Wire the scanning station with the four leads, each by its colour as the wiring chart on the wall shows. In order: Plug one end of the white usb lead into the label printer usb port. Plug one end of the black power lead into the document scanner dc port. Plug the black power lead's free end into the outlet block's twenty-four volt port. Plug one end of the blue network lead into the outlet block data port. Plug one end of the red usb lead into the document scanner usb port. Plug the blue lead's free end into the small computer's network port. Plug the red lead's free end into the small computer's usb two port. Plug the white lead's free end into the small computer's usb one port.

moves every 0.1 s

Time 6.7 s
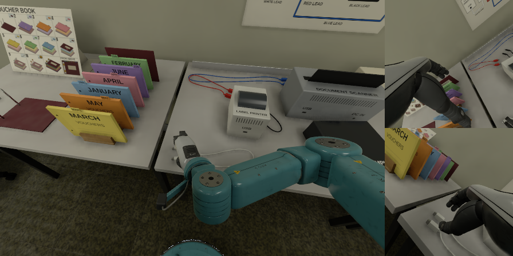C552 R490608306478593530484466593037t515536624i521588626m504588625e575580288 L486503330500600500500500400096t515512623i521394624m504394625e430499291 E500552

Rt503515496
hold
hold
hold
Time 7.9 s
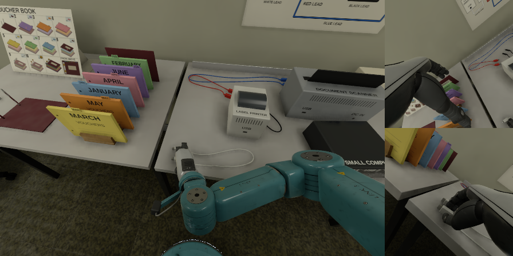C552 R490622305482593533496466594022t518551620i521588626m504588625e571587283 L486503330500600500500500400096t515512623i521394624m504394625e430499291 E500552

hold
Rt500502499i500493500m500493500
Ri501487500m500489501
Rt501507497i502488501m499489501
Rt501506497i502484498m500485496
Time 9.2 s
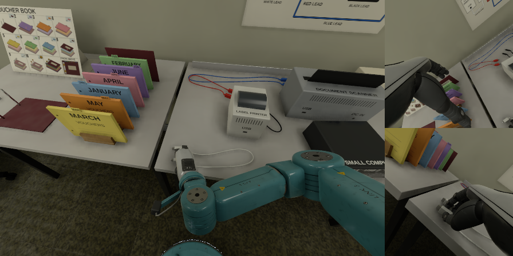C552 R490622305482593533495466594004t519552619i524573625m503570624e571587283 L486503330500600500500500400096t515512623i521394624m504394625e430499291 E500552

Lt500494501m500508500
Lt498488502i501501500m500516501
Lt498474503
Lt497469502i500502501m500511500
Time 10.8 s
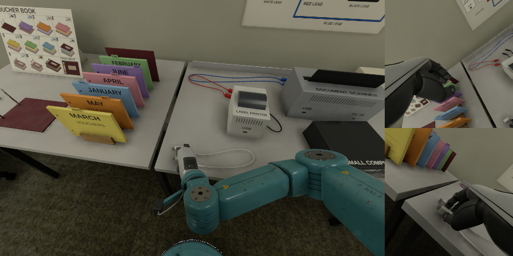C552 R492619305482593533495466594004t519553619i524573625m503571624e573586284 L486503330500600500500500400023t518449620i521412625m504412626e430499291 E500552

R519487503493508499500
R518490504490512499500
R515493505489514500500e497499502
R513495504488514500500
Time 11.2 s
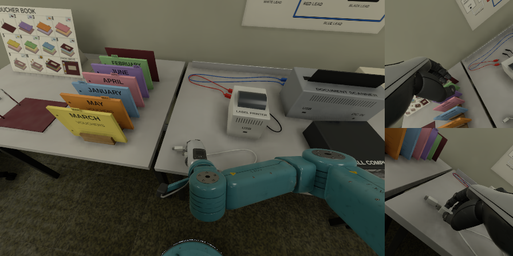C552 R499615307487596523510479597004t519553619i524573625m503571624e575585284 L486503330500600500500500400023t518449620i521412625m504412626e430499291 E500552

R513495504487514500500
R512495503487514501500e497496504
R511496503488514502500e502475519
R512496504489514503500e505470521
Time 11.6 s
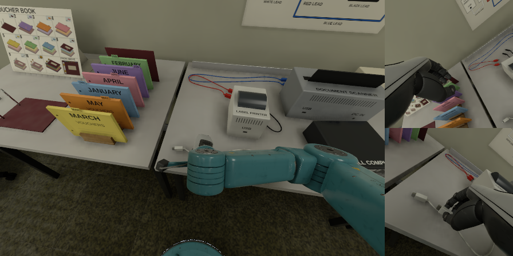C552 R504613307488599507530497595004t519553619i524573625m503571624e574581287 L486503330500600500500500400023t518449620i521412625m504412626e430499291 E500552

R513496504489515503500e506478513
R512496503488514504500e507488506
R511496504488514505500e508492503
R511498504489514506500e510492502
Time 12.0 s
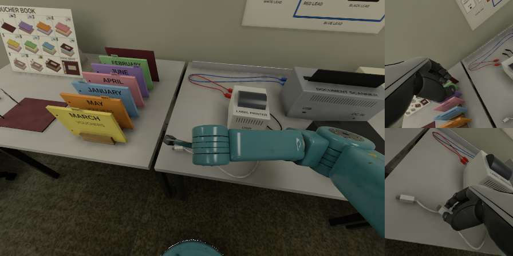C552 R509611308482598493549515586004t519553618i524573625m503571624e577574291 L486503330500600500500500400023t518449620i521412625m504412626e430499291 E500552

R511498503490514506500e512491501
R512498503490514506500e513491500
R511497503490514507500e514496497 L501502500
R512498503490514508500 L505510501500502500500e497503501
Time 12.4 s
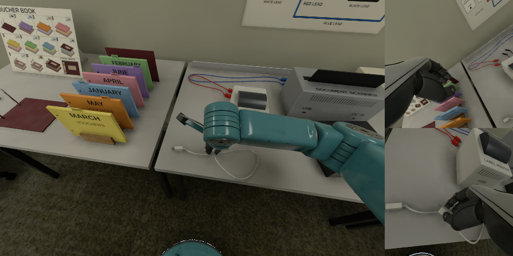C552 R514611309470594484564532570004t519553618i524573625m503571624e583572290 L486503330500600500500500400023t518449620i521412625m504412626e430499291 E500552

R512498502491514508500 L511519501500505500500e494504501
R512498502492514508500 L517529501501508500500e490503500
R512498502492514509500 L521536501501511500500e490505501
R512499502493514510500 L523542501501515500500e493513506
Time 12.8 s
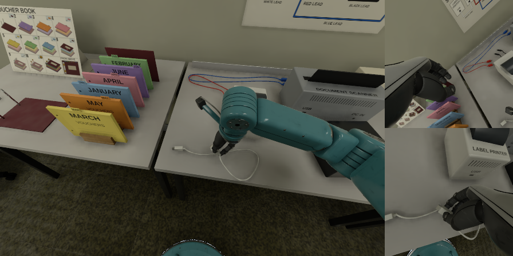C552 R518609310455587480571549551004t519553618i524573625m503571624e589574287 L493515331500600501489501401023t518449620i521412625m504412626e427501291 E500552

R511500502493514510500 L524545502500518499500e494522510
R511500502494514510500 L524544502500519499500
R512499501494514511500 L523542501501519499500
R513499500495514511500 L523541501501519499500
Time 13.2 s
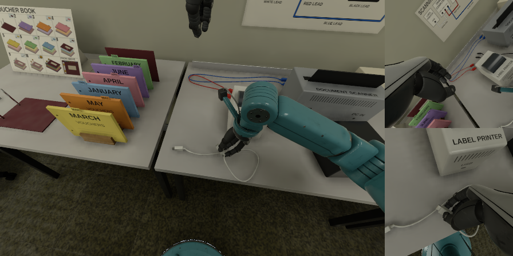C552 R522609311438577484571564530004t519553618i525573625m503571624e597576281 L503533332500600502463502407023t518449620i521412625m504412626e426511296 E500552

R512499501496514511500 L522540501501519499500
R512499501497514512500 L522540501501519499500
R512500501497514512500 L522540501501519499500
R513500501497514512500 L523541502501519499500
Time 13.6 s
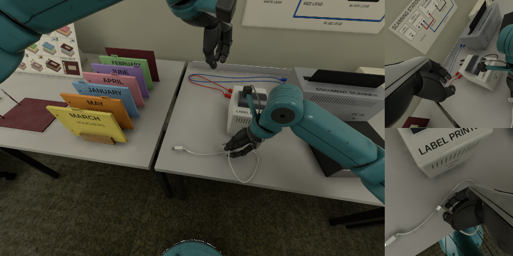C552 R527608312423564494563577512004t518553618i525573625m503571624e605578272 L512551332502600503439503421023t518449620i521412625m504412626e427524300 E500552

R513500501498513512500 L523543502500519499500e507527505
R513500501499514512500 L522545502500518499500
R514500501500514512500 L522545501501517499500
R515499501501514513500 L521543501501514499500
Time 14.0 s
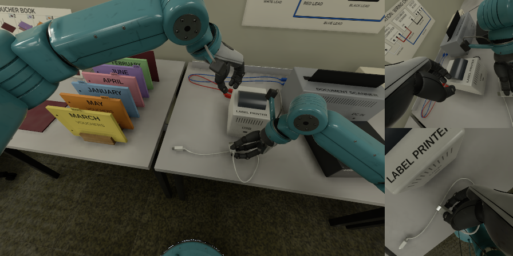C552 R532607313414549510550587499004t518553618i525573625m503571624e613579261 L522569333503600503420504440023t518449620i521412625m504412626e431536301 E500552

R516500501501514513500 L520539501500511499500
R517501501502514512500 L516533502500508500500
R518502502502513511500 L512528502501505500500
R519504505501509507500e515488479 L508522501
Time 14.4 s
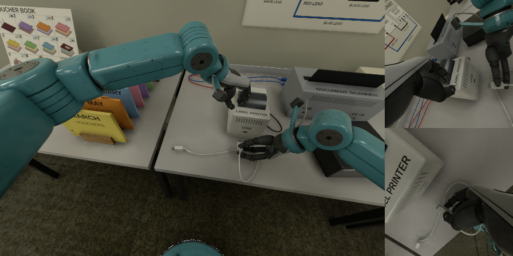C552 R539607314410533529532594493003t518553618i525573625m503571624e621577248 L529584333504600503413505451023t518449620i521412625m504412626e436545301 E500552

R517505507501504503500 L505517500
R511504505 L502509500
hold
hold
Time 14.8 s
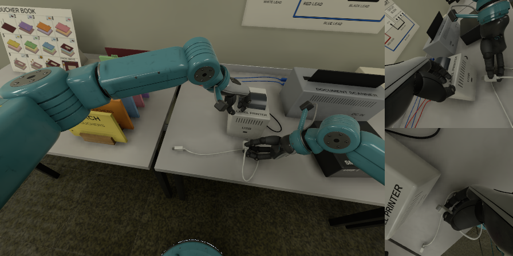C552 R544608316410530533530595493003t518553618i525573625m503571624e624574246 L530589334504600503413505451023t518449620i521412625m504412626e437548301 E500552

hold
R501502506499500499500 L500505500
R502503513499500497500 L500509500
R502503516499500497500 L500512500
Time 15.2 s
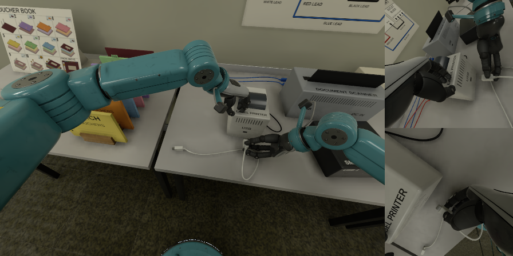C552 R545609319411532532531595492003t518553618i525573625m503571624e622575248 L531591334504600503413505451022t518449620i521412625m504412625e437549301 E500552

R502502515499500497500 L500511500
R502502513 L499511499
R502502511 Lm500498501
R502501506 L499510500498500502500i501500500m500497502
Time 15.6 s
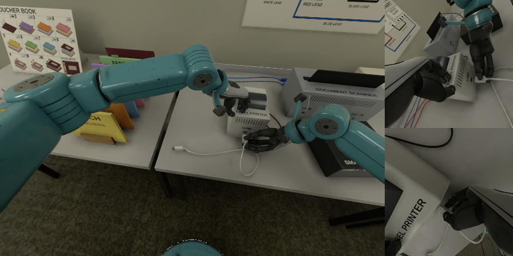C552 R546610325412535532534594491003t518553618i525573625m503571624e620577252 L531591334507600505413508451022t518449620i521412625m504413625e437550301 E500552

hold
R501500501
hold
Lm499497502
Li501500501
Li501499501
R501501502 Li500499501m499496502
Li500499500m499495502
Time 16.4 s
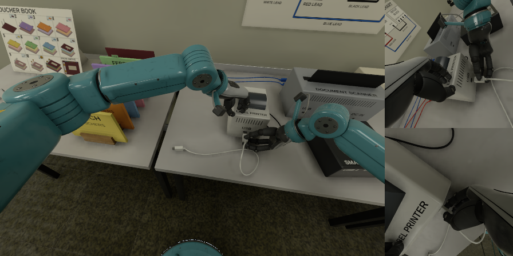C552 R546610325412535532534594491003t518553618i525573625m503571624e620577253 L531591334507600505413509451022t518449620i521412626m504413625e437550301 E500552

Li500499499m499495502
R500500501 Li500498498m499494502
Li500497498m500493502
Li500500499m500492502
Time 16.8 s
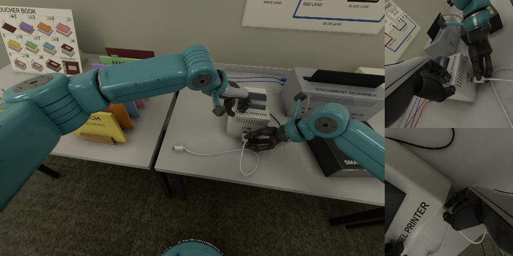C552 R546610325412535532534594491003t518553618i525573625m503571624e620577253 L531591334507600505413509452022t518449620i521411625m504413625e437550301 E500552

R500500501499500500500 Li500501501
R501500502 Lm501491501
R501501504 Lm501490501
R501501505
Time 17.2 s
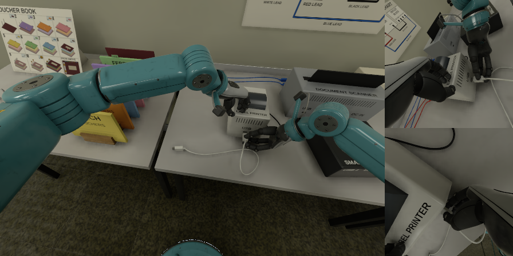C552 R546610326412535532534594490003t518553618i525573625m503571624e620577253 L531591334507600505413508451022t518449620i521411625m504412625e437550301 E500552

R501501505 Li500501500m500491501
R501501505 Lm500492502
R501501506t503521486 Li500503500m499493502
R502500506t504521486m502487495 Lm499494502
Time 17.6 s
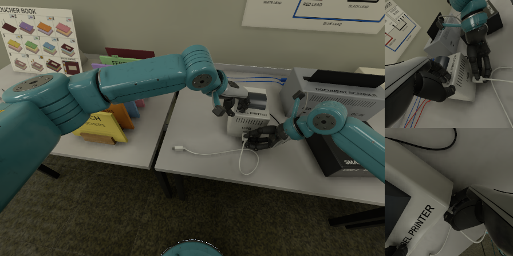C552 R546610327412535531534594490004t517554618i525573625m502572624e619578254 L531591334507600505413508451023t518449620i521411625m504412625e437550301 E500552

Rt505520487 Li500504500
Rt506520487m502486495 Lm499495502
Lm499495502
hold
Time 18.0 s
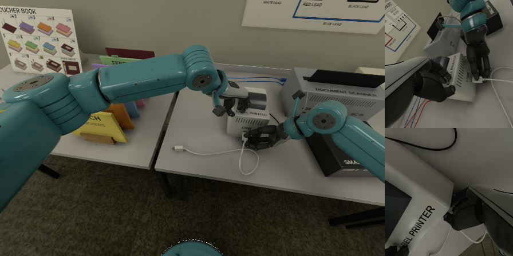C552 R546610327412535531534594490004t518554618i525573625m503572624e619578255 L531591334507600505413508451021t518449620i521413625m504412625e437550301 E500552

R502500506499500500500 Li500501500m500495502
R502499509495501501500 L499511500i500500501
R503498511494501502500 L499512500i500499501m501495502
R503498511495501501500 Li500497501
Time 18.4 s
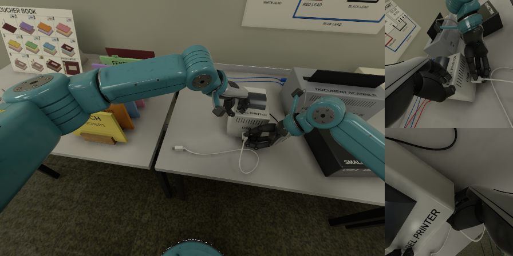C552 R546610328411536529533593484004t518554618i525573625m503572624e618578257 L531591334507600505413509451022t518449620i521413626m504412625e437550301 E500552

R502499510496500501500 Li500497500m502495502
R502500509 L500513501i499496499
R502500509 Li499495498e504499501
R502500509 L500513500i499497498m501497501
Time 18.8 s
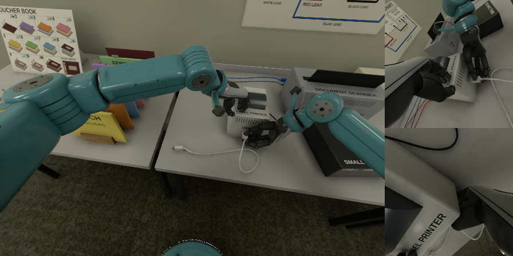C552 R546609329411537527532592479004t517554618i525573625m502573624e616578259 L531591335508600505413509451023t518449620i521410625m505413625e437550302 E500552

Li500501500
Li501503501
hold
hold
R502500506 Li501503500
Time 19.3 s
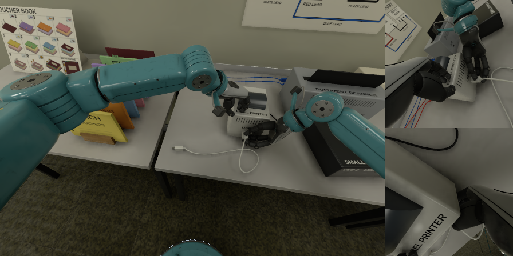C552 R546609329411537527532592479004t517554618i525573625m502573624e616578259 L531591334507600505413509451023t518449620i521410625m505412624e436549302 E500552

R501500503 Li501504500
R500500501 Li501505500m500497502
R500500500 Li500506500
R500500500
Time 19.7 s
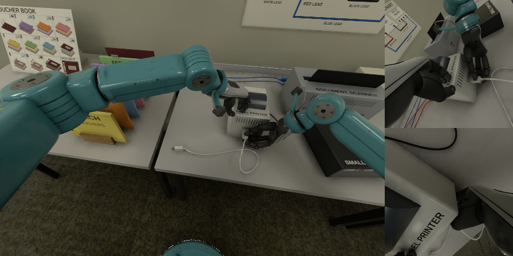C552 R546609328411537528532593480004t519554618i525573626m503573624e617578258 L531591334508600505413509451021t518449620i521412625m505413624e436549301 E500552

R500500500 Li500506501
Lm500497501
Li499505501
Li499504501
R501501500 Li499503500
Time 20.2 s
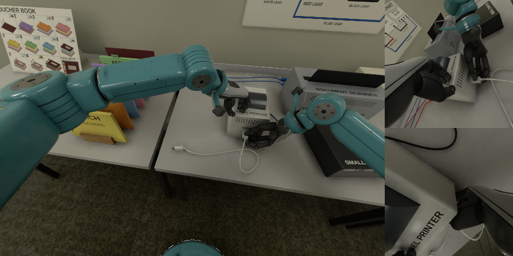C552 R546609328411536528532593481004t519554618i526573626m503572624e617578258 L531591334508600505413509451021t518449620i521413626m504414625e436549301 E500552

Rt497496503i501506500m500506500 Li500503500
Rt495492504i501516500m500512500 Li500502499
Rt494490505i501516500 Li501502499
Rt494489504i501516499m500512500
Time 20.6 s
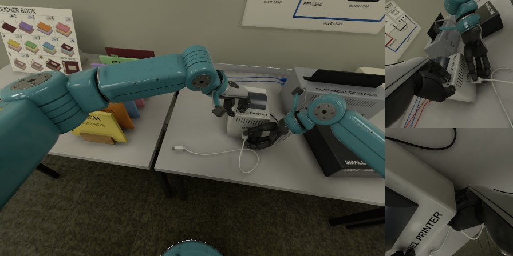C552 R546609328411536528532593481024t515546622i527588626m503583624e617577257 L531591334508600505413509451022t518449620i521412625m504413624e436549301 E500552

R500501501t500499500i498506499m500509500 Li501502500
Rt503505498i496500500m500505501 Li501502501
Rt504507497i495496500 Li501502502
Rm501499501 Li501504502
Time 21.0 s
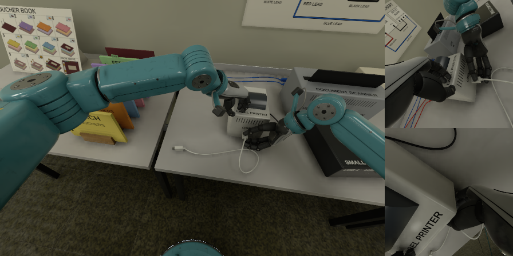C552 R546609328411536528532593481025t516549621i523589625m503589625e617578258 L531591334508600505413509451022t518449620i521412626m505413624e436549301 E500552

Ri498498500m501499500
Li500503501
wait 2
R508495497 L499507499
R516487494 L499501498
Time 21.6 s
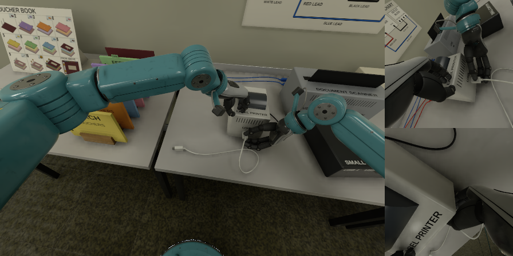C552 R547608327411536528532593481023t517550620i521588625m504588625e618577257 L531591334508600504413509451022t518449620i521412626m505412625e436549301 E500552

R520480493499496498500 L499493495
R519475494499491496500 L498486491
R516475497499487493500 L494482487499496502500
R513478499499485492500 L491484484499492502500
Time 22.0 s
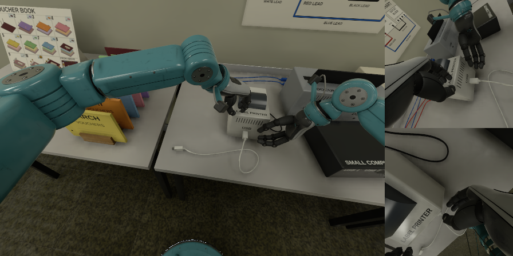C552 R555599324411542518539590483023t517550620i521588625m504588625e622570257 L529586330505600503414505449022t518449620i521415627m505411625e435546301 E500552

R511481501499483492500 L489486485499490502500
R511484502499483492500 L487488489498489502500
R511485503500483491500 L486489496498488502500
R511487503501483491500e496484517 L486490503498489502500
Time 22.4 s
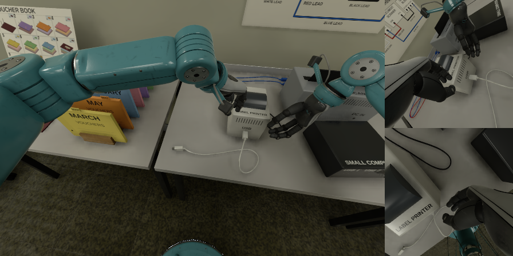C552 R560592324415553496553585494023t517550620i521588625m504588625e619566265 L524580326502600502423502436021t518449620i521415627m505411625e432542301 E500552

R511488503501483492500e500478514 L487491507498489502500
R511489502502483492500e501476512 L489492509498488502500
R512490502502483492500e501476510 L490493511499488501500
R513492503503483492500e501477508 L491494512499489501500
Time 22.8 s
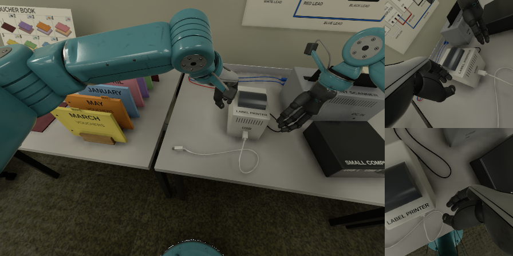C552 R565587324426563477562578511023t517550620i521588625m504588625e619556270 L519577329500600499435499424021t518449620i521415627m505411625e431539301 E500552

R512493503503483492500e501478506 L492495513498489502500
R512494502504484492500e501480505 L494495514498489502500
R512494502505484492500e501486503 L495495514498488501500
R512495502505483493500e501488501 L495495514498488501500
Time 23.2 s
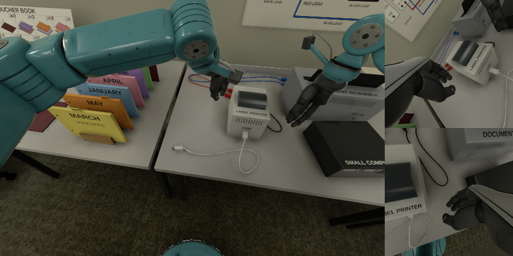C552 R571585325441572464565569531023t517550620i521588625m504588625e620548272 L516574335498600496449495414021t518449620i521415627m505411625e433536302 E500552

R512496502505483494500e502486500 L496495516499489501500
R513496501506483494500 L497496517499489501500
R513497501506483494500 L498497518498488501500
R512497502506483494500 L499497519498488501500
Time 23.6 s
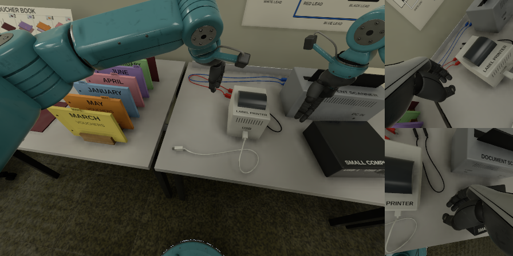C552 R577583325458580458561560553023t517550620i521588625m504588625e621544272 L514573342498600493464492407021t518449620i521415627m505411625e437534302 E500552

R512497501506484494500 L499498520499489501500
R513497501507484495500 L500498521499490500500
R513497501507483496500 L501498519499492500500
R514498501507483496500 L501499516499494500500e512494499
